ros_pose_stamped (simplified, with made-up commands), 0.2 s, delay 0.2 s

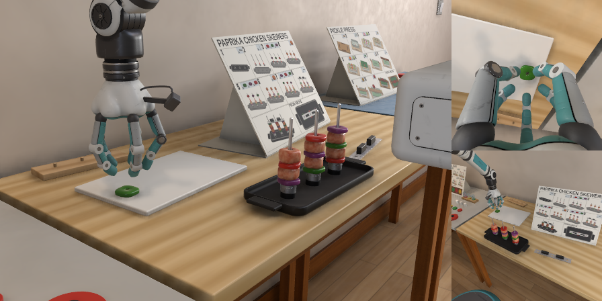R 664 111 67, 0 0 -100, 63 78 -1, 46, tips 0 -32 147, 30 -10 147, 18 25 146, -19 25 146, -30 -9 146. Base. Camera 17 628 334, 61 -74 -29, -77 -63 0
pose: {position: {x: 0.6642, y: 0.1108, z: 0.0674}, orientation: {x: -0.333, y: -0.943, z: 0.002, w: 0.002}}
gripper: {position: 0.0464}
thumb: {thumb_x: 0.0000, thumb_y: -0.0316, thumb_z: 0.1466}
index: {index_x: 0.0300, index_y: -0.0099, index_z: 0.1471}
middle: {middle_x: 0.0181, middle_y: 0.0250, middle_z: 0.1464}
ring: {ring_x: -0.0186, ring_y: 0.0251, ring_z: 0.1463}
little: {little_x: -0.0298, little_y: -0.0094, little_z: 0.1461}
base: {forward: 0.0000, left: 0.0000, turn_left: 0.000}

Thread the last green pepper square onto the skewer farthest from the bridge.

pose: {position: {x: 0.6654, y: 0.1122, z: 0.0668}, orientation: {x: -0.334, y: -0.943, z: 0.000, w: 0.001}}
gripper: {position: 0.0470}
index: {index_x: 0.0301, index_y: -0.0100, index_z: 0.1471}
middle: {middle_x: 0.0186, middle_y: 0.0258, middle_z: 0.1464}
ring: {ring_x: -0.0187, ring_y: 0.0251, ring_z: 0.1463}
little: {little_x: -0.0299, little_y: -0.0095, little_z: 0.1461}
base: {forward: -0.0002, left: 0.0001, turn_left: 0.000}
